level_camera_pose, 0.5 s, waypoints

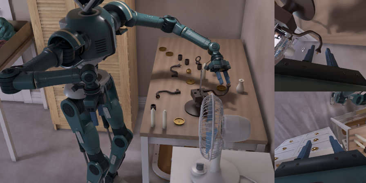R -190 868 1152, 8 100 -3, 22 1 98, 60. L 440 995 1609, 19 56 -81, 89 25 38, 36. Base. Camera 1940, -2 54 84, 100 3 0
R453717538508600497522501598060 L610749652519556419589525538036 B500500500

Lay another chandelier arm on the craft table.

R453717538508600498522500598060 L612755644519556419589525538036
